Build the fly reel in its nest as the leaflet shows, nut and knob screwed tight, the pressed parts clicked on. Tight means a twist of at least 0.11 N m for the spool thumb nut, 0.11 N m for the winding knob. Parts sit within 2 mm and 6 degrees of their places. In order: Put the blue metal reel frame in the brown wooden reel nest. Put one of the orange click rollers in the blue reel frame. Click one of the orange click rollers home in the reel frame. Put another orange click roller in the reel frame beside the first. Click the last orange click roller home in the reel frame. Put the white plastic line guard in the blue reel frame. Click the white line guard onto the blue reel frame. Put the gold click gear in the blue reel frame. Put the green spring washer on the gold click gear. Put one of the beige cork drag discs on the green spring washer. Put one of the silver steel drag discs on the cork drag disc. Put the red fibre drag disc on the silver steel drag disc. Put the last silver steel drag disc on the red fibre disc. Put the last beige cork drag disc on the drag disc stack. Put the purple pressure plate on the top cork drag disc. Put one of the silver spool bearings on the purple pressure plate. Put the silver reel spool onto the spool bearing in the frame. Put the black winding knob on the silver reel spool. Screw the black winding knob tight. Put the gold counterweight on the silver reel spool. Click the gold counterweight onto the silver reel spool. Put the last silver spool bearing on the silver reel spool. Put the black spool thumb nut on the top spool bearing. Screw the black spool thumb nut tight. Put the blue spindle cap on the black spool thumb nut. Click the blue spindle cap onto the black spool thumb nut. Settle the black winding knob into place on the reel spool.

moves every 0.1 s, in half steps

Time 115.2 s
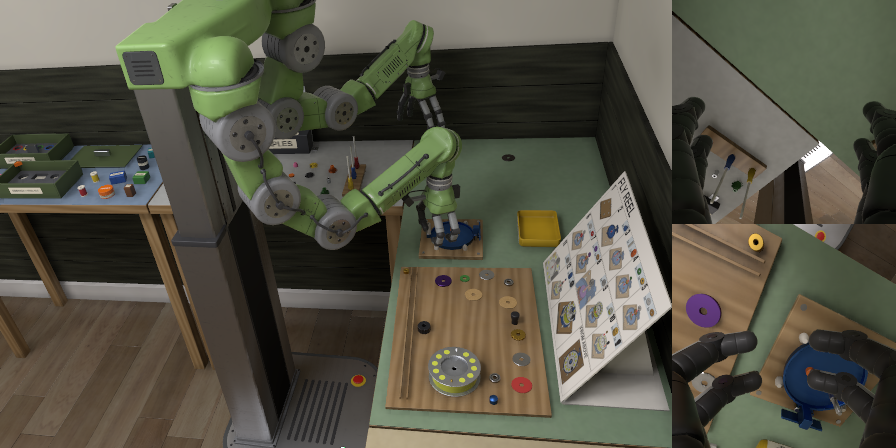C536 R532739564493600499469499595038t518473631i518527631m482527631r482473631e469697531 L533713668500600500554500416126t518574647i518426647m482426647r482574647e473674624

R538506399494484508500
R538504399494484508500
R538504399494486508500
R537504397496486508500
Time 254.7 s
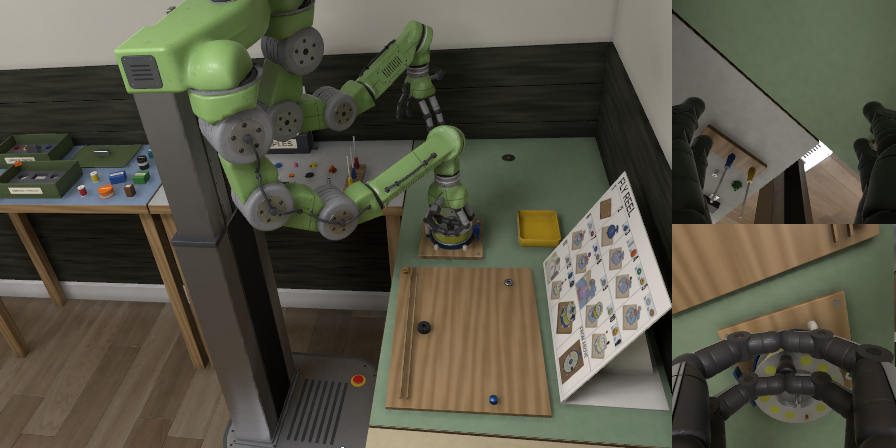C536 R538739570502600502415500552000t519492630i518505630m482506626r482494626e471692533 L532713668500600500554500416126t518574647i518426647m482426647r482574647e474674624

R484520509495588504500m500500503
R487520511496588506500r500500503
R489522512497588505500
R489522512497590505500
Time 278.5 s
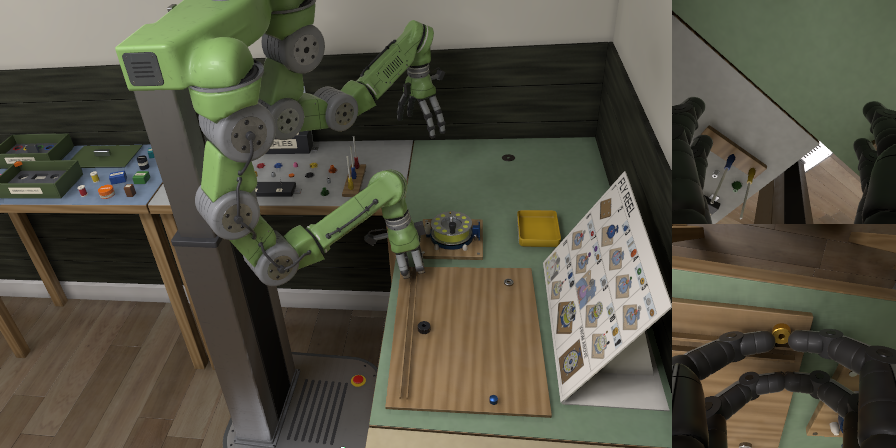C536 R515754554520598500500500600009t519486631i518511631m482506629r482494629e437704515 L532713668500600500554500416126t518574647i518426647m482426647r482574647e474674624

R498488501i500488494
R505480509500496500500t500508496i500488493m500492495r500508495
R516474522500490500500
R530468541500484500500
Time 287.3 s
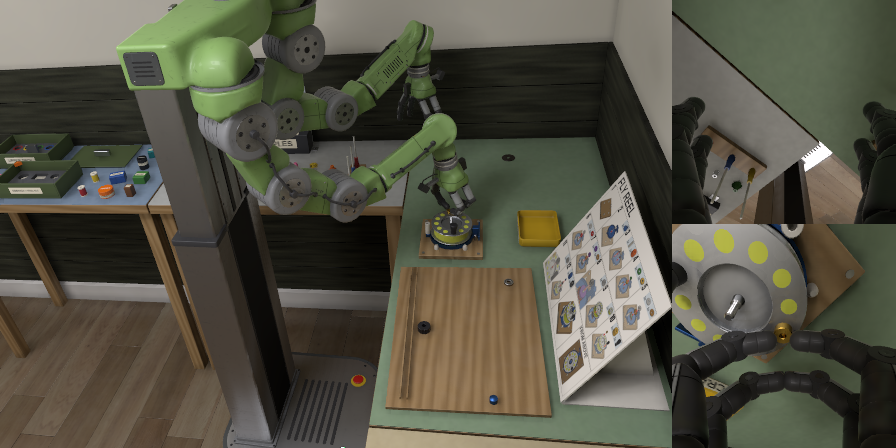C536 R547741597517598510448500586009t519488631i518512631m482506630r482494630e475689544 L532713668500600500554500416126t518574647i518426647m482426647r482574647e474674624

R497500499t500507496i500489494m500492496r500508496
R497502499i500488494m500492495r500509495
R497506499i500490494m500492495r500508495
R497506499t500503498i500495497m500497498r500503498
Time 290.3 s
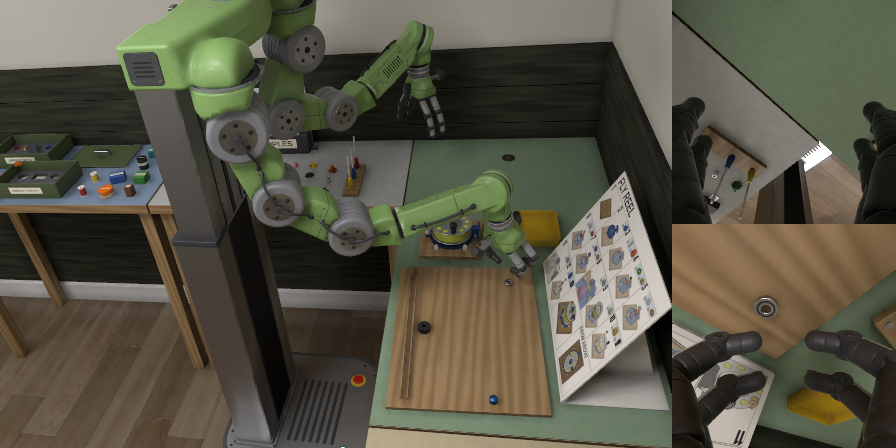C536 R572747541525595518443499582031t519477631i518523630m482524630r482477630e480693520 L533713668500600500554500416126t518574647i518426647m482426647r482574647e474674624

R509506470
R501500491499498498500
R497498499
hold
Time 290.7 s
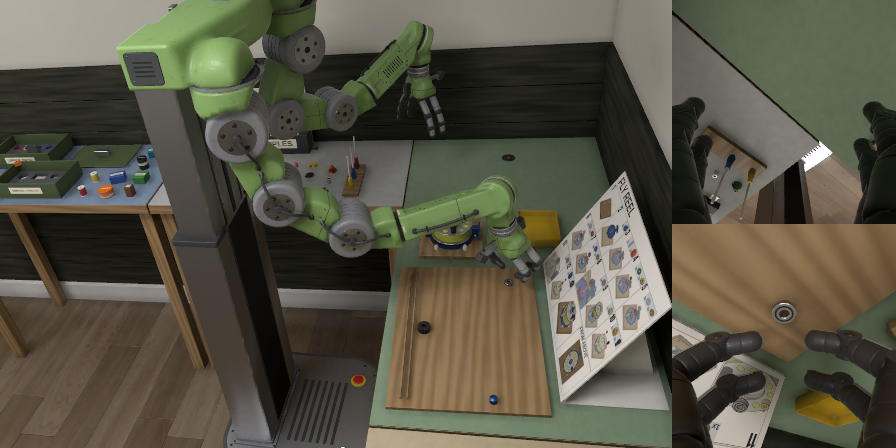C536 R573747539526595518442500582031t519477631i518523630m482524630r482477630e480693519 L532713668500600500554500416126t518574647i518426647m482426647r482574647e474674624

R497502499
R498516501500502500500
R496530501
R496534501
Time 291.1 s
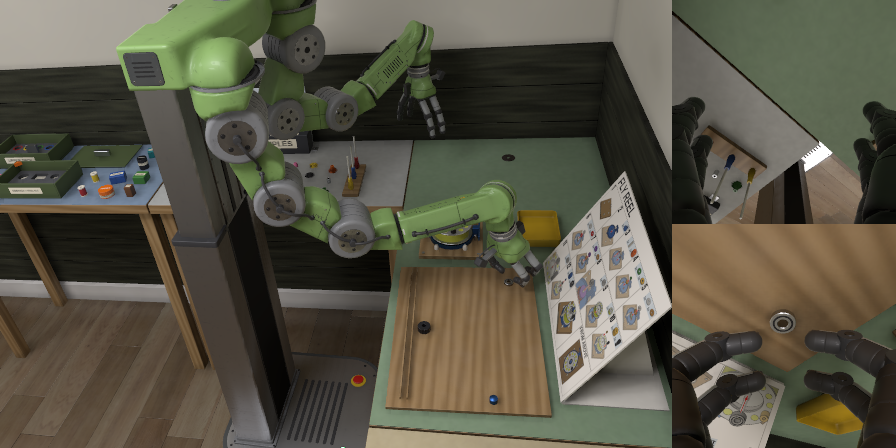C536 R573751539525595518443500582031t519477631i518523630m482524630r482477630e480693519 L533713668500600500554500416126t518574647i518426647m482426647r482574647e474674624

R497526499
R497514499
hold
hold
Rt500504500i500497500m500497500r500503500
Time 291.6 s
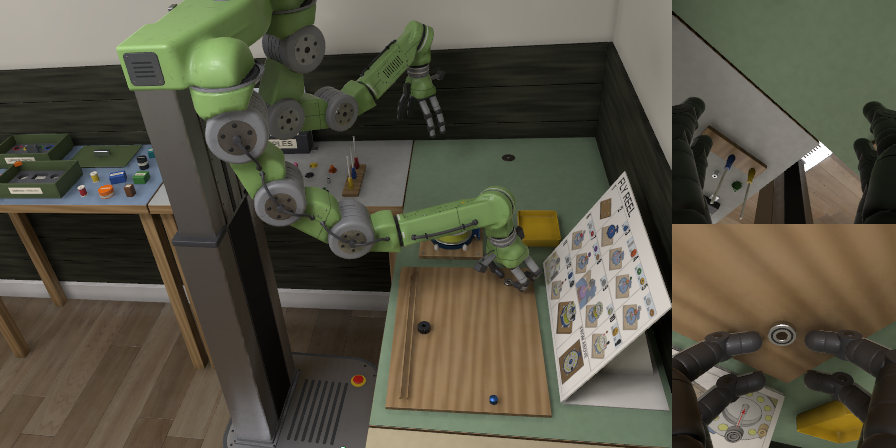C536 R573754539526595518443500582031t519477631i518523630m482524630r482477630e480694519 L532713668500600500554500416126t518574647i518426647m482426647r482574647e474674624

Rt500506500i500495500m500495500r500505500
hold
Rt500503500i500495500m500495500r500505500
Rt500502500i500495500m500495500r500505500
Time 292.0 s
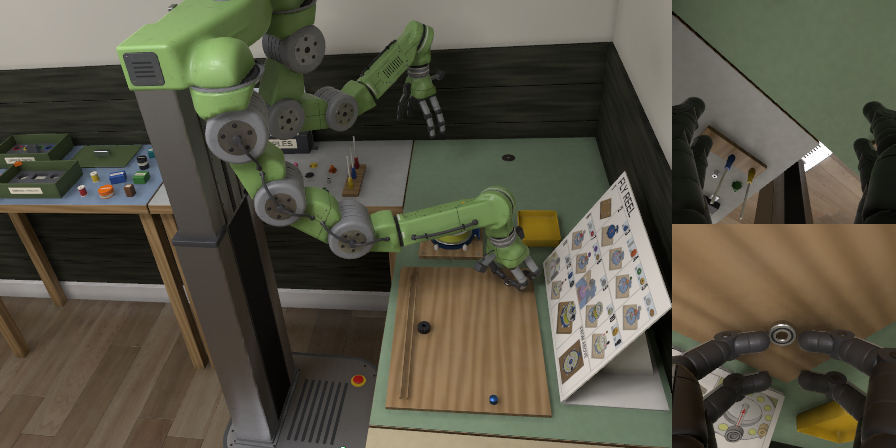C536 R573754539526595518443500582020t519483631i518518630m482519630r482481630e480694519 L532713668500600500554500416126t518574647i518426647m482426647r482574647e474674624

Rt500502500i500495500m500495500r500505500
Rt500503500i500495500m500495500r500505500
Rt500498500i500500499m500495500r500505500
Ri500500499m500495500r500505500
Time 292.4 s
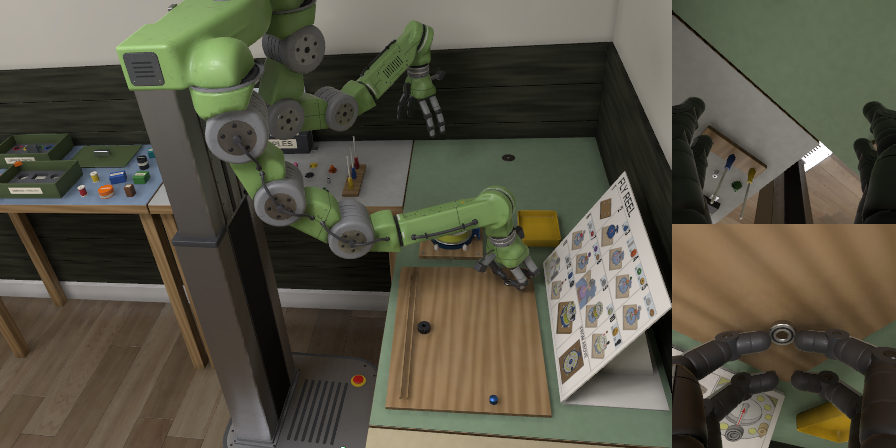C536 R573754539526595518443500582017t519483631i518515631m482512630r482488631e480694519 L532713668500600500554500416126t518574647i518426647m482426647r482574647e474674624

Rm500495500r500505500
Rm500495500r500505500
Rm500495500r500505500
Rt500502500m500499500r500501500
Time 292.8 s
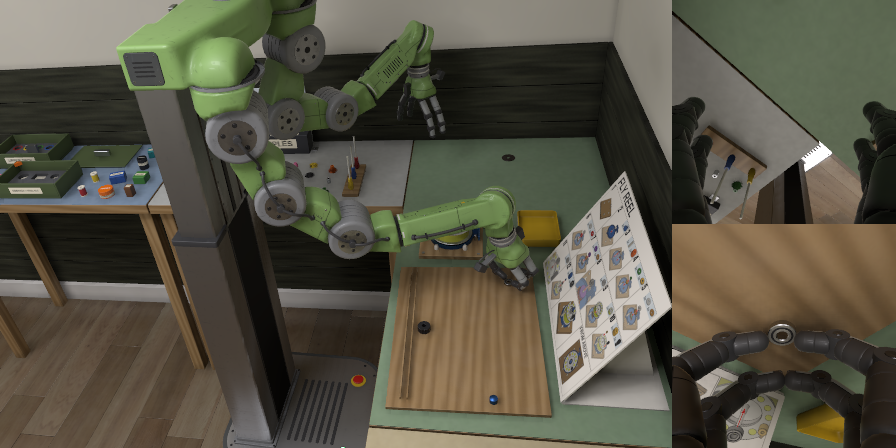C536 R573754539526595518443500582018t519482631i518515630m482507631r482493631e480694519 L533713668500600500554500416126t518574647i518426647m482426647r482574647e474674624

Rt500506498i500495498m500496497r500504497
Rt500504500i500498501m500497500r500503500
Ri500499500m500499500r500501500
Rt500504498i500495497m500495497r500505497
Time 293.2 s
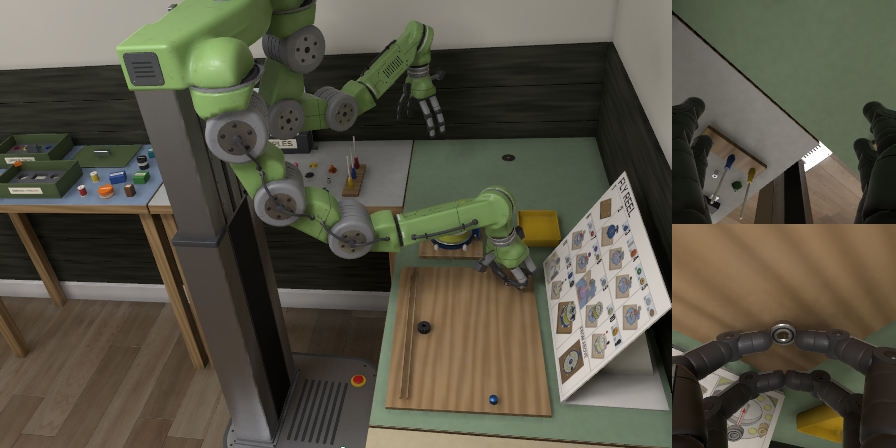C536 R573754539526595518443500582016t519484631i518516631m482507631r482493631e480694519 L532713668500600500554500416126t518574647i518426647m482426647r482574647e474674624

Rt500507496i500490494m500491494r500509494
Rt500508495i500488493m500490493r500510493
hold
Rt500507496
hold
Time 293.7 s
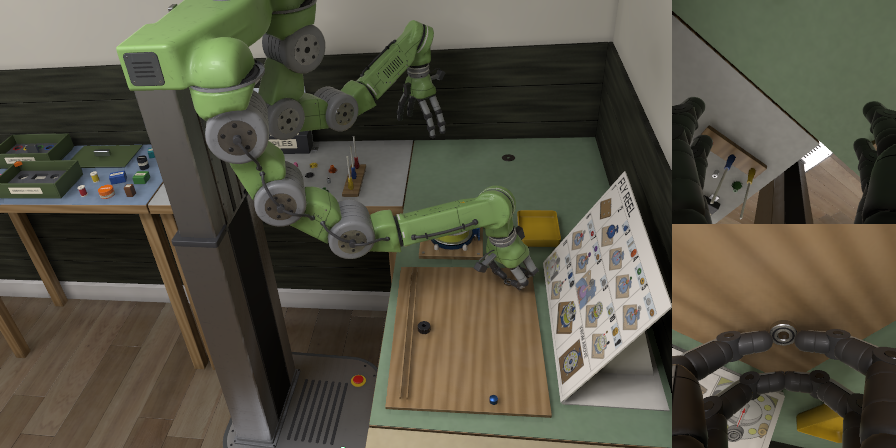C536 R573754539526595518443500582016t519484631i518516631m482506630r482494630e480694519 L532713668500600500554500416126t518574647i518426647m482426647r482574647e474674624

hold
R497492499
R497482503
R489476516
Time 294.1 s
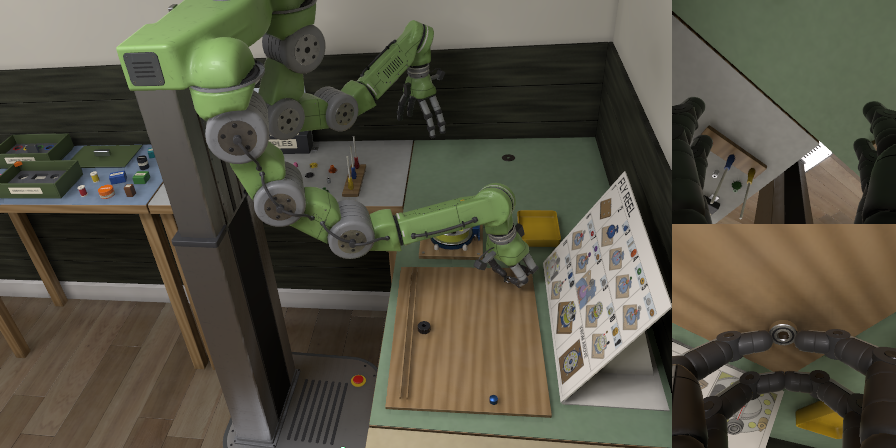C536 R573752540526595518443500582015t519484631i518516631m482506630r482494630e480694519 L533713668500600500554500416126t518574647i518426647m482426647r482574647e474674624

R478474535
R468464555
R460454570
R455450580t500508496m500489494r500511494
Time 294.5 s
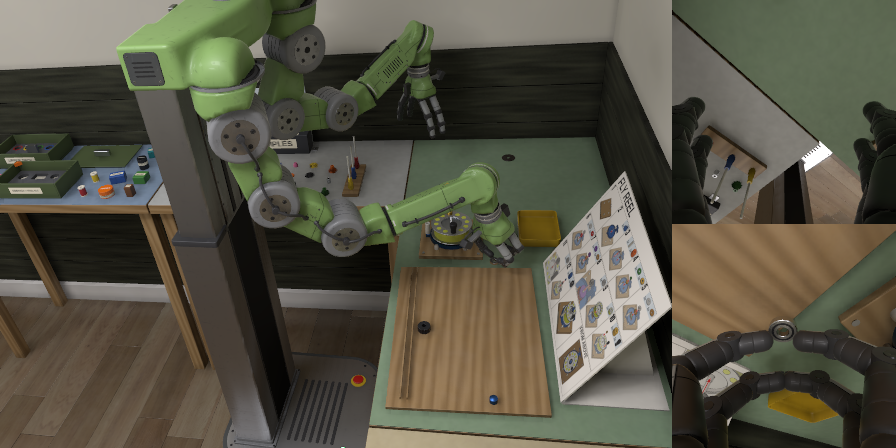C536 R566744552526595518443500582014t519485631i518515630m482506630r482494630e476695523 L532713668500600500554500416126t518574647i518426647m482426647r482574647e474674624

R452450583
R452448585
R452448585
R452448585
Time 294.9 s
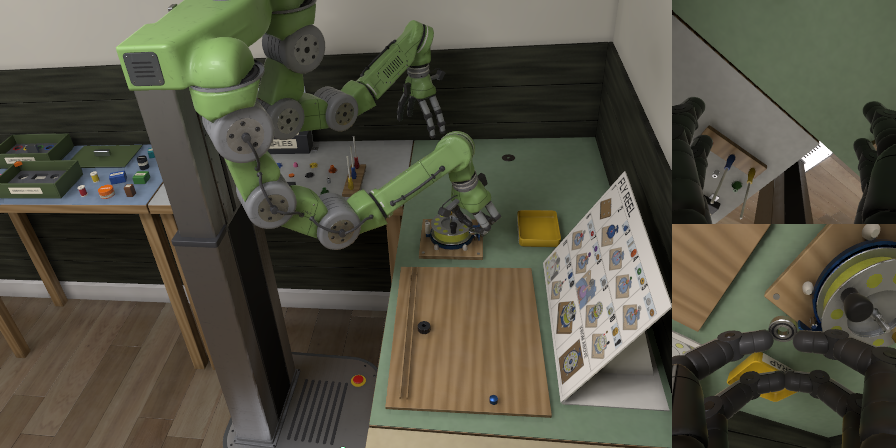C536 R557735568526595518443501582014t519485631i518515630m482506630r482494630e471694528 L532713668500600500554500416126t518574647i518426647m482426647r482574647e474674624

R452452585
R454472583500498500500
R458496575
R471522547
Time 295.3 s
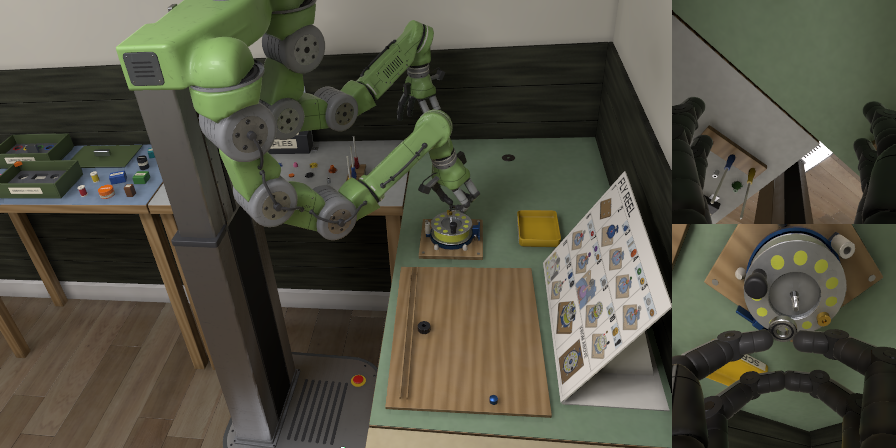C536 R547730587526595517443501582014t519485632i518515630m482506630r482494630e469693535 L532713668500600500554500416126t518574647i518426647m482426647r482574647e474674624

R486534521
R495526504
hold
hold
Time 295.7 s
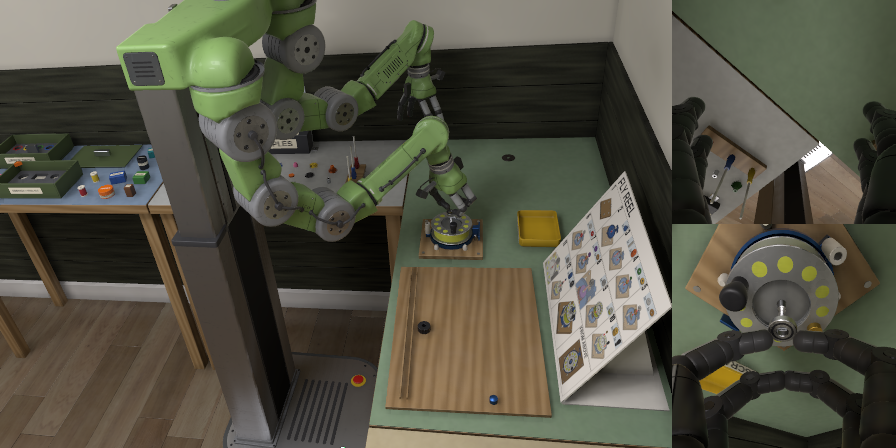C536 R547734588526595518443500582014t519485632i518515630m482506630r482494630e468694536 L533713668500600500554500416126t518574647i518426647m482426647r482574647e474674624

hold
R502506499
R504516501
R502520499t499509494i501489495
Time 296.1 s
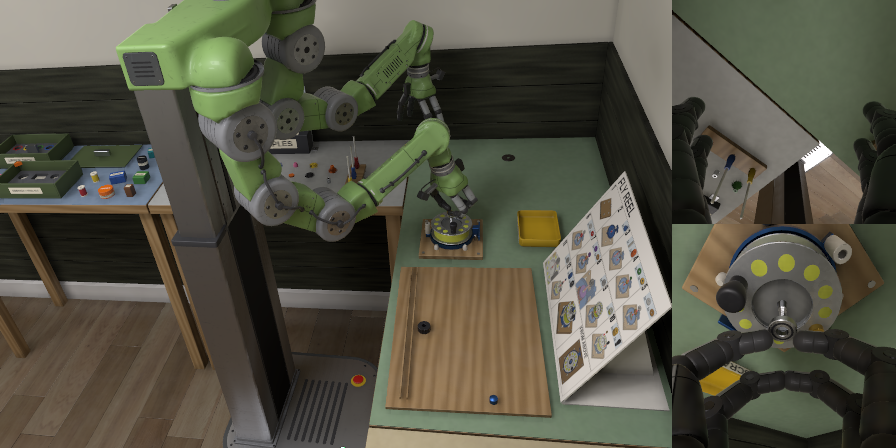C536 R547736588526595518443500582014t519485632i518515630m482506630r482494630e468694536 L532713668500600500554500416126t518574647i518426647m482426647r482574647e474674624

R499520498
R497520497
R497522499
R497524499
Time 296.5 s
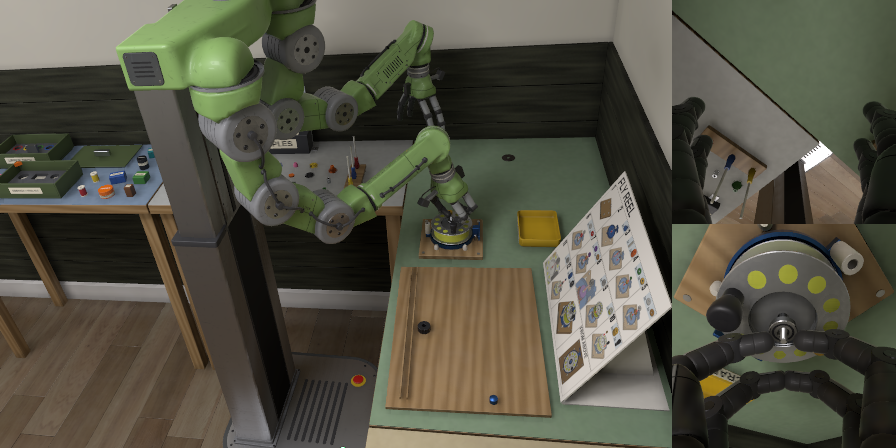C536 R547741588526595518443500582014t518485631i518515631m482506630r482494630e468695535 L532713668500600500554500416126t518574647i518426647m482426647r482574647e474674624

R497520499
R497510499
R497506499
hold
hold
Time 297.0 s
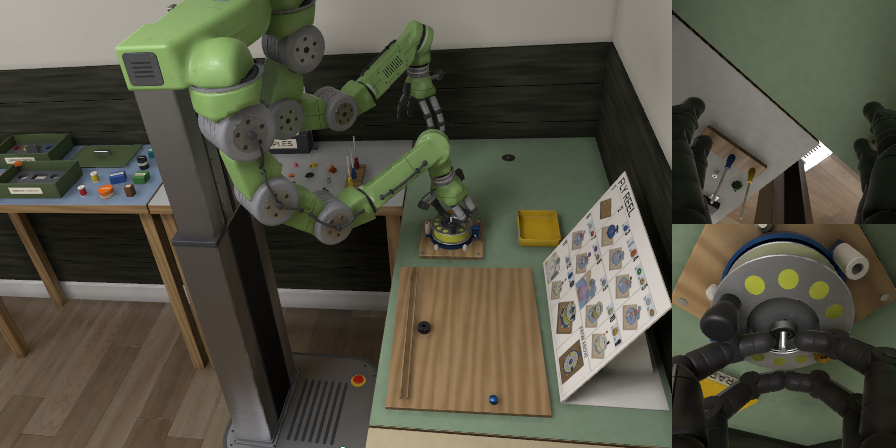C536 R547743588526595518443500582014t518485631i518515631m482506630r482494630e468696535 L532713668500600500554500416126t518574647i518426647m482426647r482574647e474674624

R497494499
R497482499
R499472498
R497466499
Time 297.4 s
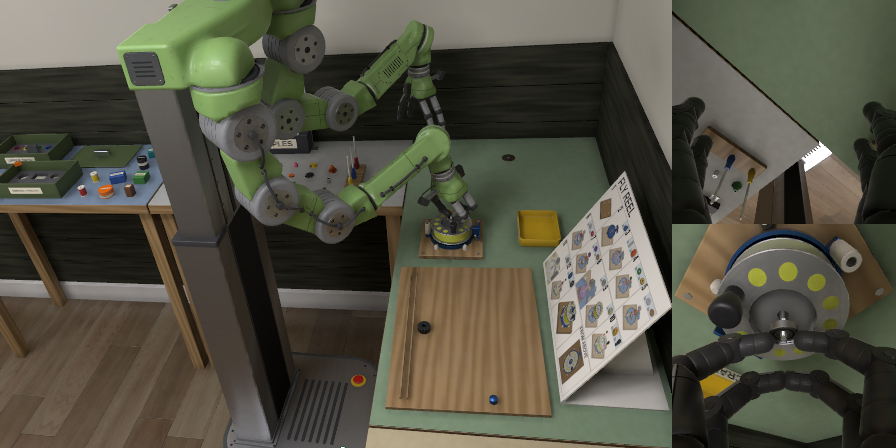C536 R548739588526595518443500582014t518485631i518515631m482506630r482494630e468695535 L533713668500600500554500416126t518574647i518426647m482426647r482574647e474674624

R497468499
R497472499
hold
R499494498
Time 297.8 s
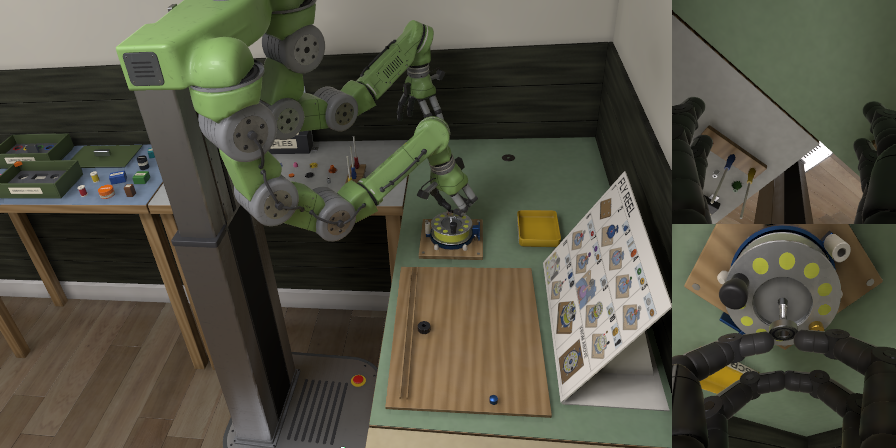C536 R547735588526595518443500582014t518485631i518515631m482506630r482494630e468694536 L532713668500600500554500416126t518574647i518426647m482426647r482574647e474674624

hold
hold
R495506497t501508496i500487493
R494514496
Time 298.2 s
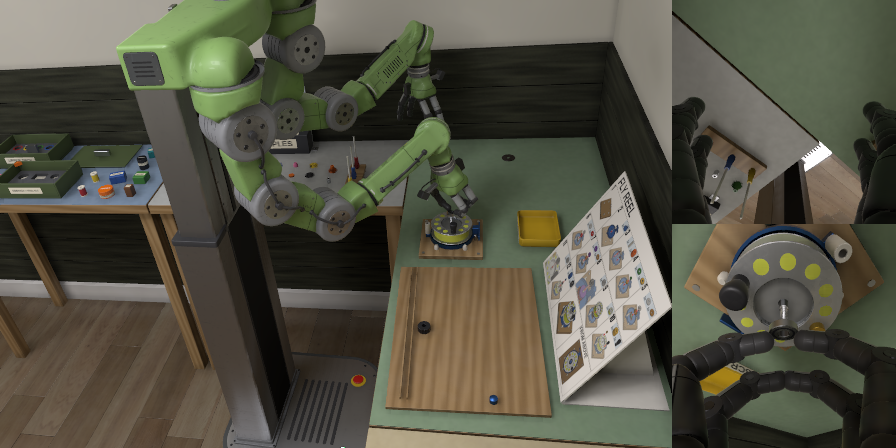C536 R547736588526595518443500582014t518485631i518515631m482506630r482494630e468694536 L532713668500600500554500416126t518574647i518426647m482426647r482574647e474674624

R494518496
R497518497
R497522499
R497524499
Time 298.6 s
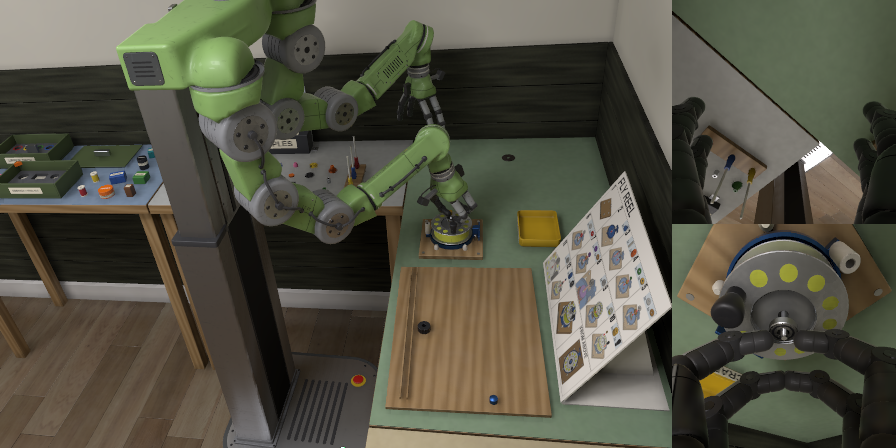C536 R547740588526595518443500582014t519485631i518515631m482506630r482494630e468695535 L533713668500600500554500416126t518574647i518426647m482426647r482574647e474674624

R497522499
R497518499
hold
R497502497
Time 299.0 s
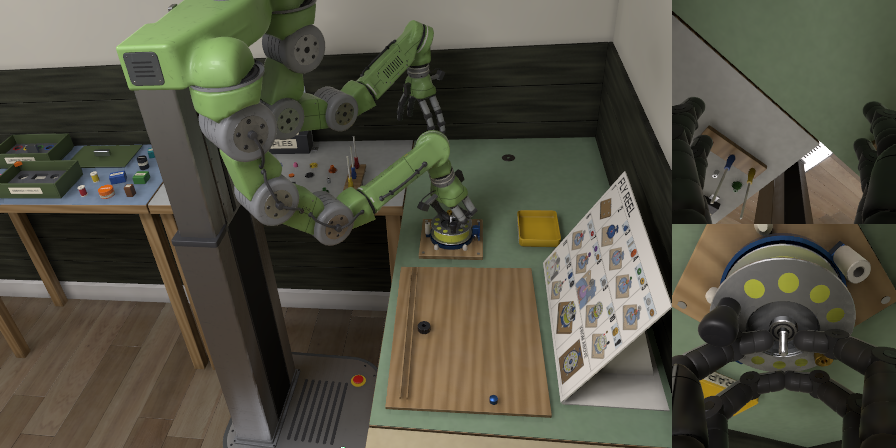C536 R547743588526595518443500582014t519485631i518515631m482506630r482494630e467696535 L533713668500600500554500416126t518574647i518426647m482426647r482574647e474674624

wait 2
Rt500506496i500491495m500492495r500508495
Rt500502499i500497499m500497499r500503499
Rt500499500i500501500m500501500r500499500
Rt500498500
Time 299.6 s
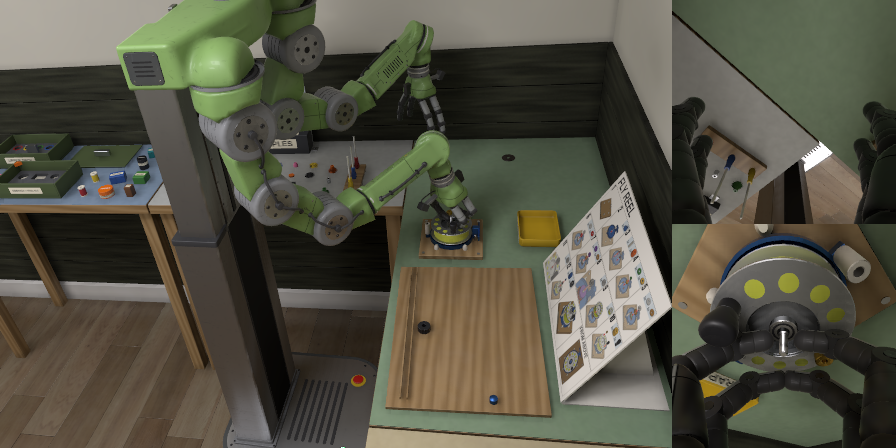C536 R547743588526595518443500582014t519485631i518515631m482507631r482494631e467696535 L532713668500600500554500416126t518574647i518426647m482426647r482574647e474674624

Rt500497500i500502500m500502500r500498500
Rt500497500i500503500m500502499r500498499
Rt500494501i500507500m500507500r500493500
Rt500492501i500510500m500511500r500488500
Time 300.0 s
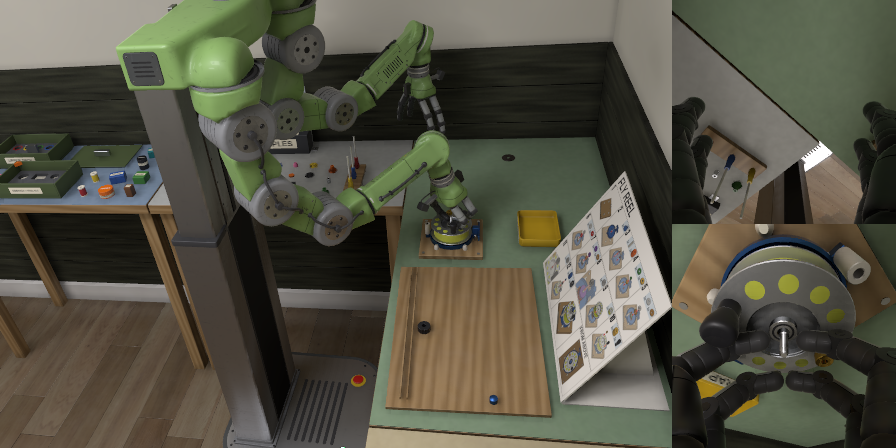C536 R547743587526595518443500582019t519482631i518517631m482509630r482492630e467696535 L532713668500600500554500416126t518574647i518426647m482426647r482574647e474674624

Ri500509500
Rt499495500i500507500m500506500
Ri500505500m500503500
Rt499498500i500505501
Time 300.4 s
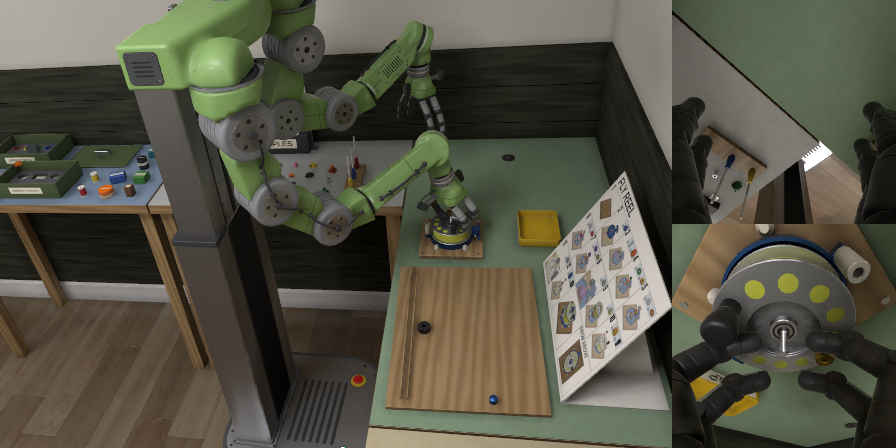C536 R547743587526595518443501582031t518477630i518524629m482519630r482481631e467696535 L532713668500600500554500416126t518574647i518426647m482426647r482574647e474674624

hold
Rt500502501i500498502
Rt501503501i500497501
Ri500496501
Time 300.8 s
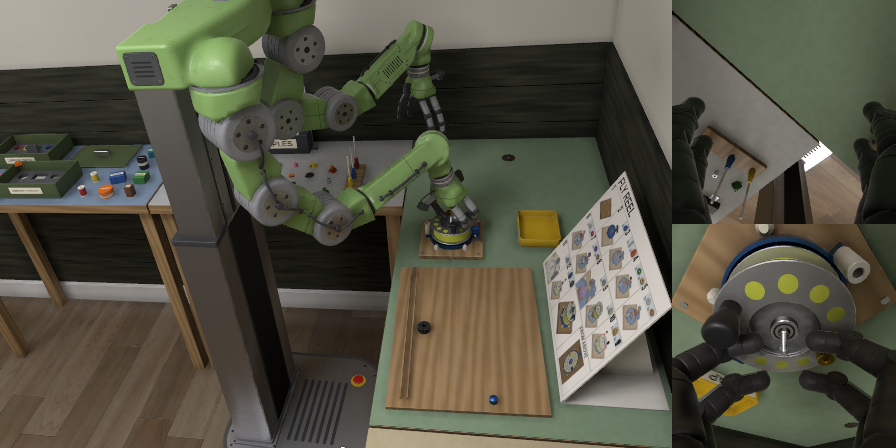C536 R547743588526595518443500582029t518479630i518523630m482520631r482480631e467696535 L532713668500600500554500416126t518574647i518426647m482426647r482574647e474674624

Rt500501500i500499500m500498499r500502499
R499498498t500501499i500498499m500496498r500504498
R499488498i500499499m500498499r500502499
R497476499t500499500i500501500m500502500r500498500
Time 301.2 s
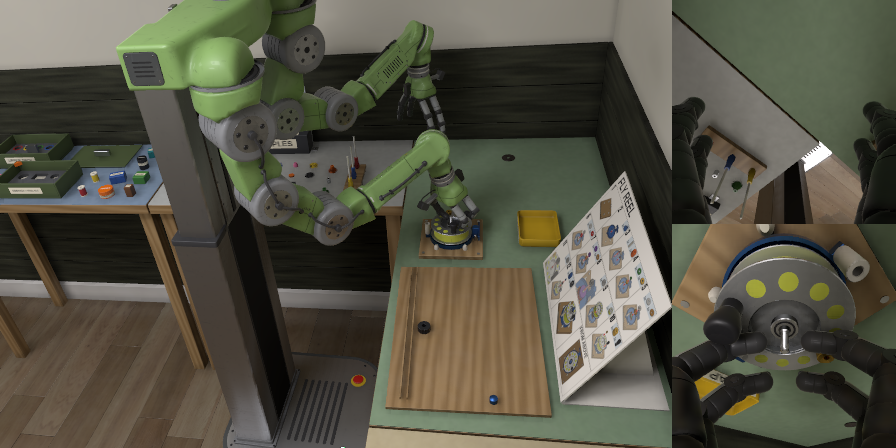C536 R547742587526595518443501582024t519481629i518520629m482517629r482483629e467696535 L533713668500600500554500416126t518574647i518426647m482426647r482574647e474674624

R497468499t500497501i500502501m500505501r500495501
R498470501
R497480499m500503501
hold
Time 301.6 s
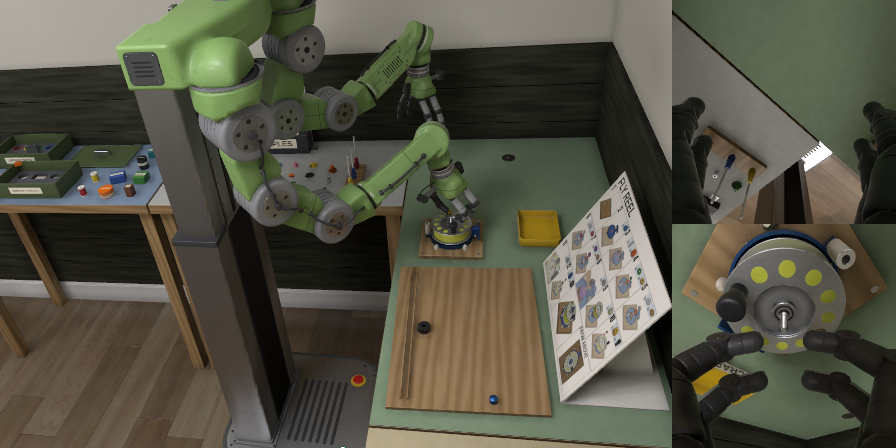C536 R547737588526595518443501582028t519478630i518522630m482522630r482478630e468695535 L532713668500600500554500416126t518574647i518426647m482426647r482574647e474674624

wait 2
Rt500498502i500502502m500502502r500498502
Rt500488510i500513511m500513511r500487511
Rt500472516i500531517m500532517r500468517
Rt500458513i500539514m500539514r500460514
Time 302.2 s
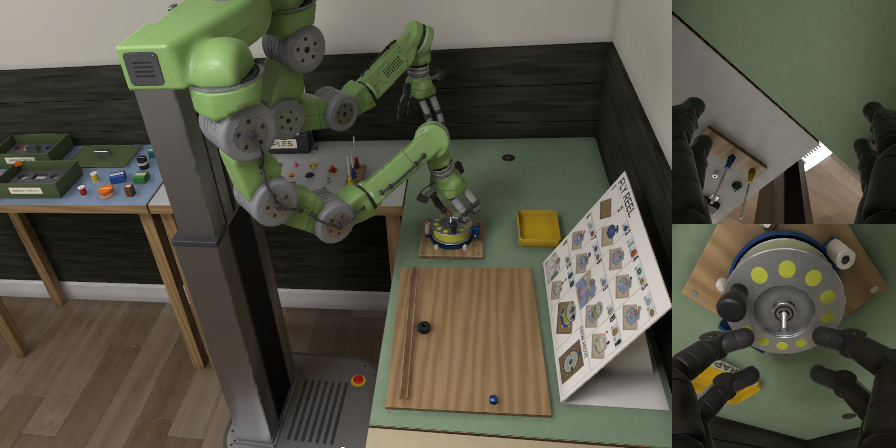C536 R547737588526595518443500582057t519464641i518536642m482536642r482464642e468695535 L532713668500600500554500416126t518574647i518426647m482426647r482574647e474674624

Ri500533505m500533505r500466505
Rt500478499i500521499m500521499r500479499
Ri500512498m500512498r500489498
Rt500495499m500506499
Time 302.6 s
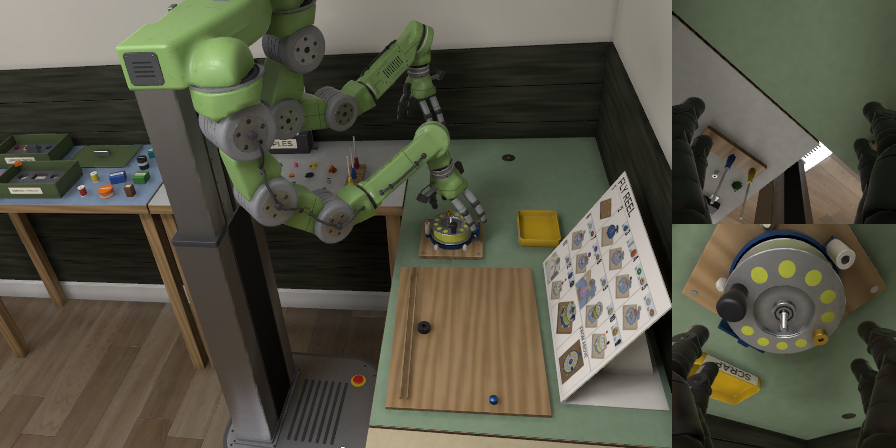C536 R547737588526595518443500582126t519428647i518571647m482572647r482429647e468695535 L532713668500600500554500416126t518574647i518426647m482426647r482574647e474674624

hold
R497494499r500499500
R497476497
R495458485500502500500t500505500i500496500m500496500r500504500
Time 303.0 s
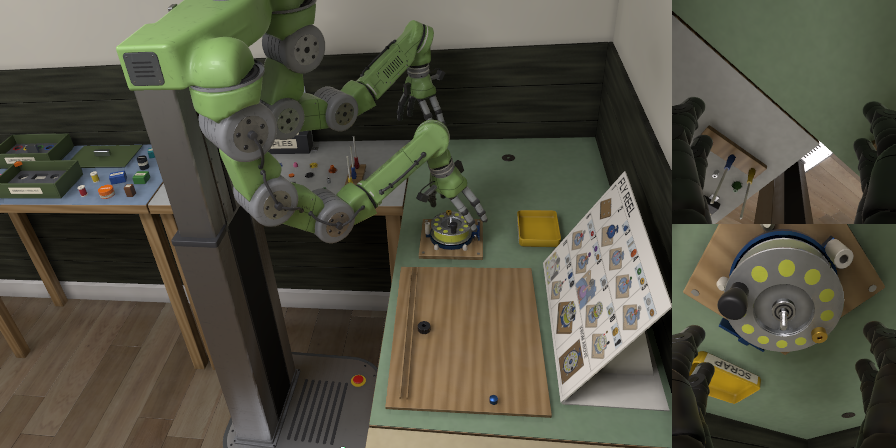C536 R547735587526595518443500582126t519426646i518574646m482574647r482426646e468695535 L533713668500600500554500416126t518574647i518426647m482426647r482574647e474674624

R484456453t500510500i500490500m500491500r500510500
R472468423499504503500t500512500i500488500m500488500r500512500
R463490401499506503500t500510500i500488500m500489500r500512500
R460510393499508503500t500507500i500488500m500489500r500512500
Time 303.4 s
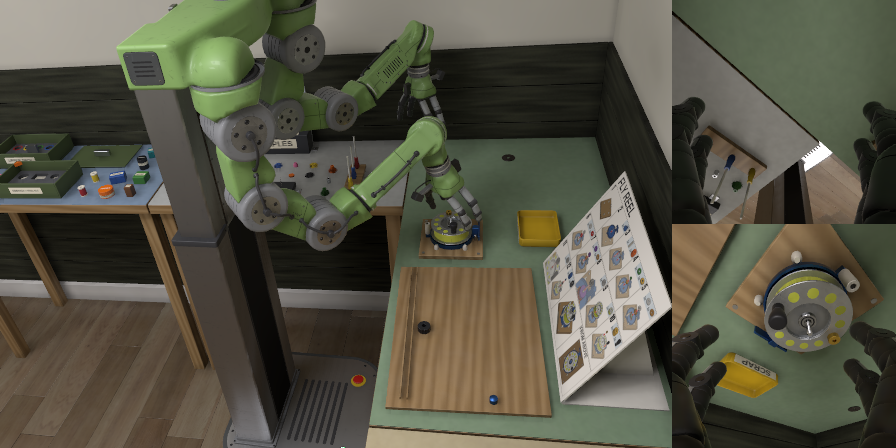C536 R543729577526595517444500583109t519438647i518563647m482563647r482438647e462696528 L533713668500600500554500416126t518574647i518426647m482426647r482574647e474674624

R461522389497508503500t500505500i500488500m500489500r500512500
R462522391497506503500t500504500i500488500m500489500r500512500
R462524391497506503500t500506500i500488500m500489500r500512500
R462524391497508503500t500507500i500488500m500489500r500512500
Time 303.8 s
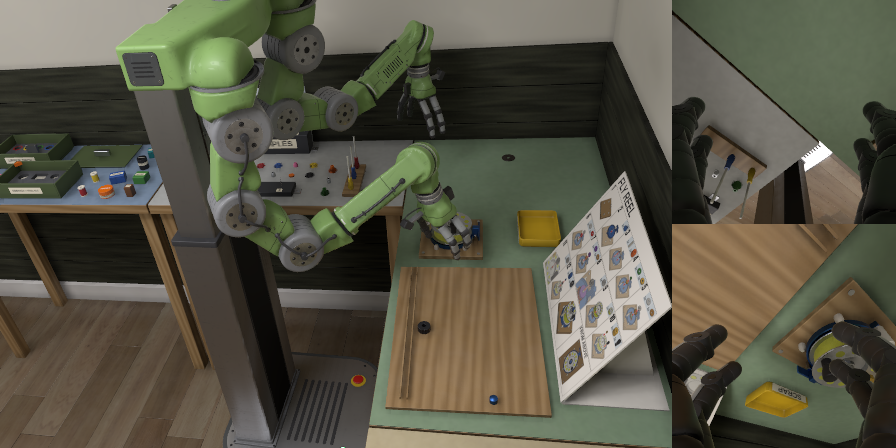C536 R535733551525596515449500586085t519446647i518547647m482548647r482454647e450700519 L532713668500600500554500416126t518574647i518426647m482426647r482574647e474674624

R461524389497508503500t500509500i500488500m500489500r500512500
R460524391497506503500t500509500i500488500m500488500r500512500
R460524391497506503500t500509500i500488500m500488500r500512500
R462522391497508503500t500509500i500495500m500488500r500505500
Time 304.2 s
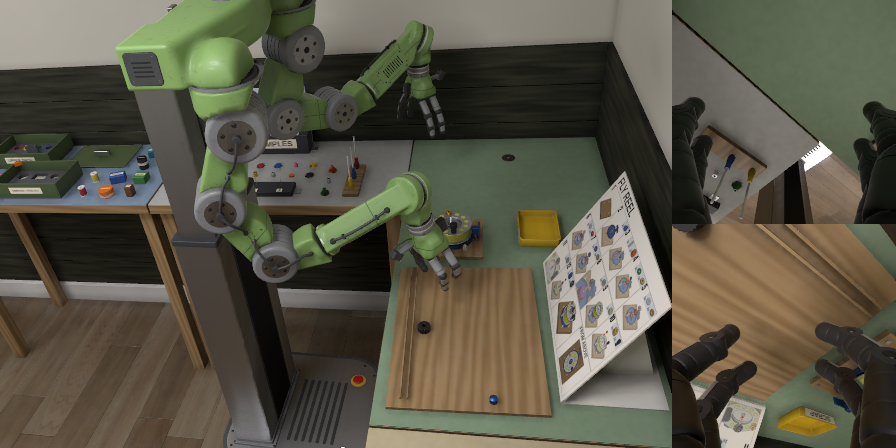C536 R527738528524596513453500588059t519457647i518532647m482534647r482468647e439702514 L532713668500600500554500416126t518574647i518426647m482426647r482574647e474674624

R463522396497508503500t500511500i500495500m500494500r500505500
R467520406497506503500t500512500i500496500m500496500
R472516423499504503500t500501499i500496499m500496499r500504499
R479512442498504501500t500504499i500490498m500490498r500510498
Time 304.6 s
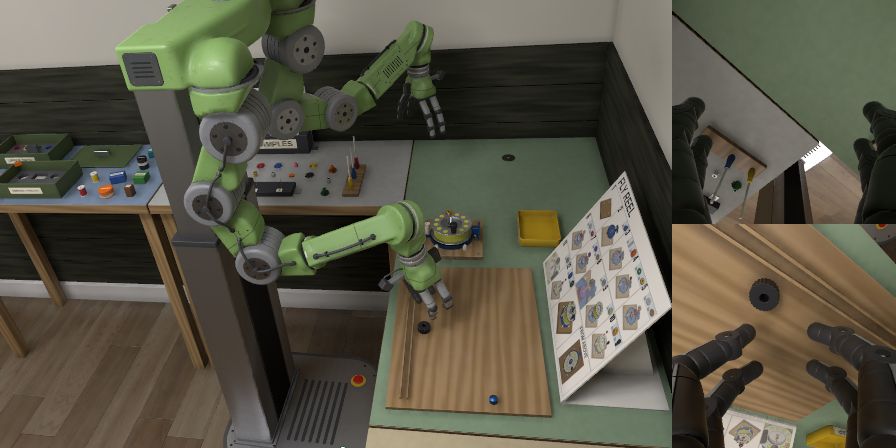C536 R521742511523597512457499590042t519469647i518527647m482528647r482472647e433702514 L532713668500600500554500416126t518574647i518426647m482426647r482574647e474674624

R487508466t500504500i500499500m500499500r500501500
Rt500506499i500496499m500496499r500504499
Rt500501501i500504501m500504501r500496501
Rt500501501
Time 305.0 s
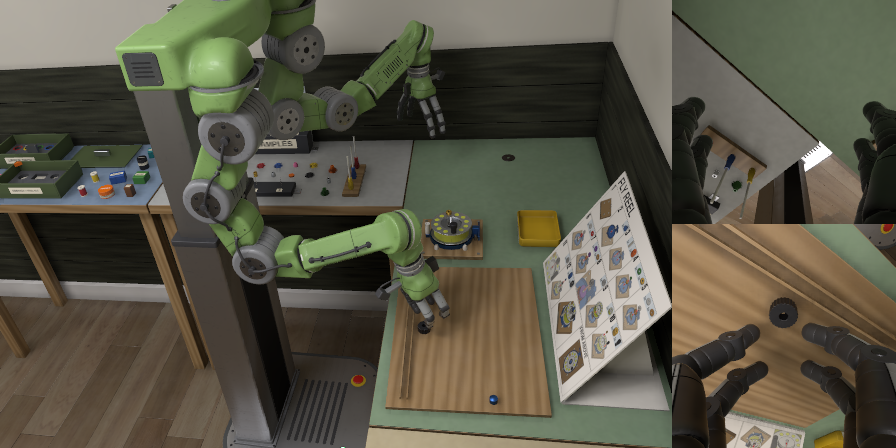C536 R519743505523597511458500591034t519473646i518523646m482523646r482477646e432702515 L532713668500600500554500416126t518574647i518426647m482426647r482574647e474674624

Rt500501501
Rt500501500m500502500
hold
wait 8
R498510501
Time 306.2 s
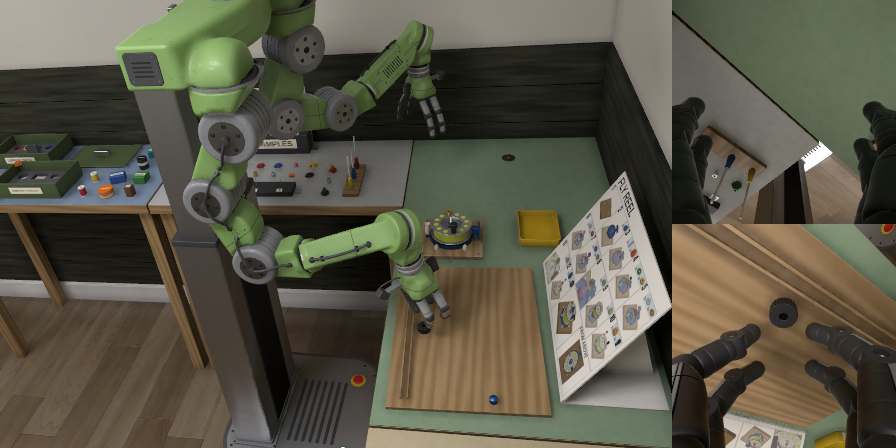C536 R519743505523597510458500591037t519473647i518526647m482526647r482474647e432702515 L532713668500600500554500416126t518574647i518426647m482426647r482574647e474674624

R500524500501500502500
R500530500
R498528501
R497522499
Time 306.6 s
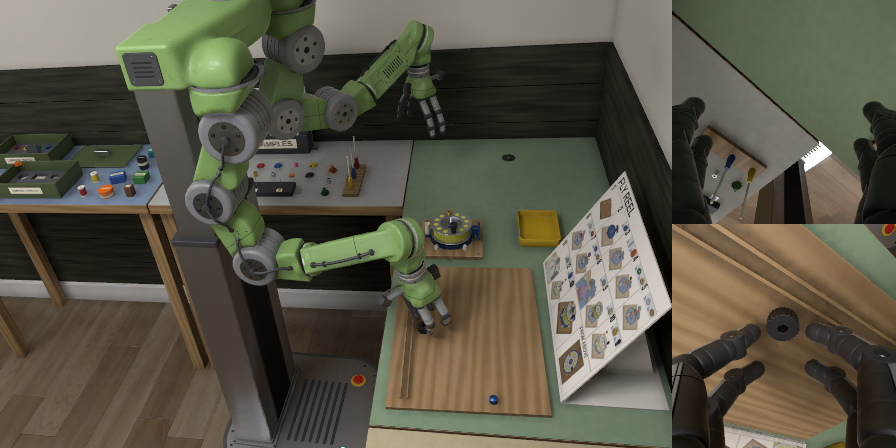C536 R519750505521597511458499591037t519473647i518526647m482526647r482474647e432703515 L533713668500600500554500416126t518574647i518426647m482426647r482574647e474674624

R497514499
R497506499
hold
hold
Rt500503500i500497500m500497500r500503500
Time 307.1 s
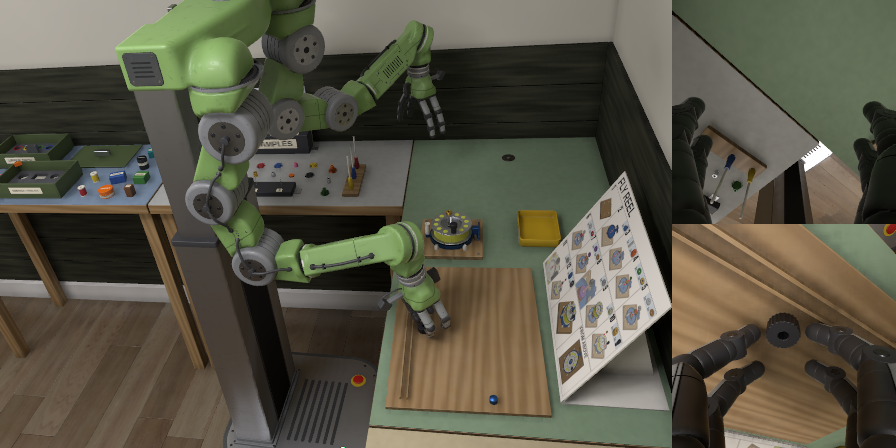C536 R519751505522597511458499591037t519473647i518526647m482526647r482474647e431703515 L532713668500600500554500416126t518574647i518426647m482426647r482574647e474674624

Rt500506500i500495500m500495500r500505500
Rm500495500r500505500
Rt500506500i500495500m500495500r500505500
Rt500506500i500495500m500495500r500505500
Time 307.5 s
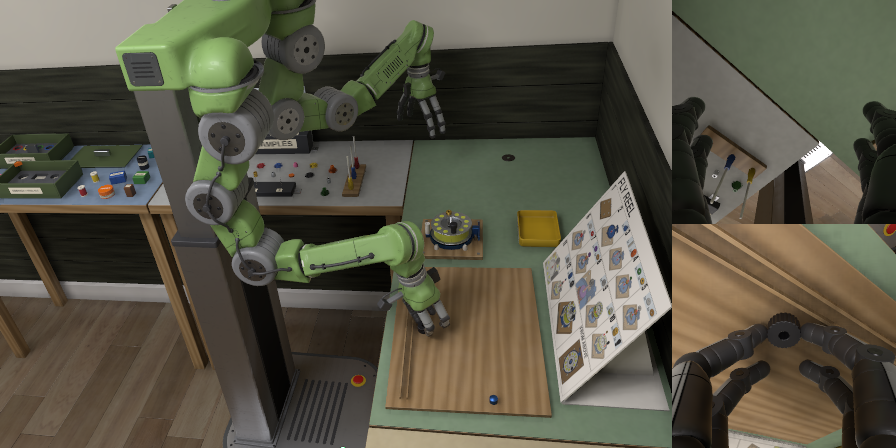C536 R519751505522597511458500591025t519480647i518521647m482521647r482480647e431703515 L532713668500600500554500416126t518574647i518426647m482426647r482574647e474674624

Rt500501500i500499500m500495500r500505500
Rm500495500r500505500
Ri500500499m500495500r500505500
Rm500495500r500505500
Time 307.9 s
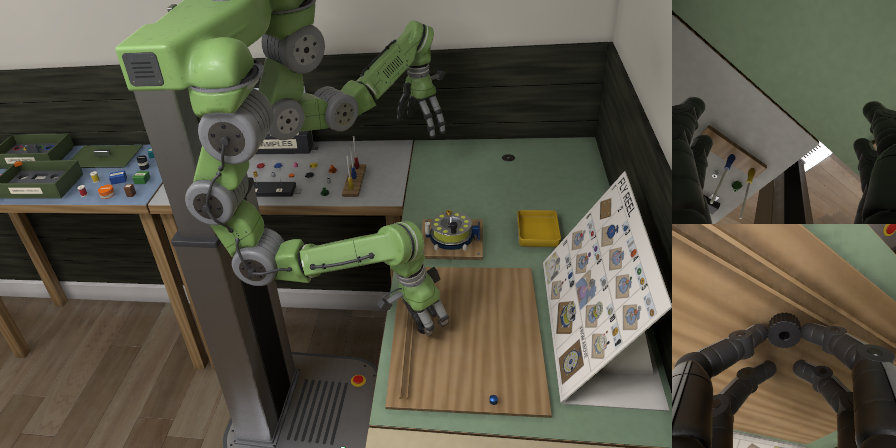C536 R519751505522597511458500591026t519480647i518522647m482515647r482485647e431703515 L532713668500600500554500416126t518574647i518426647m482426647r482574647e474674624

Rm500495500r500505500
Rm500495500r500505500
Rm500495500r500505500
Rm500495500r500505500
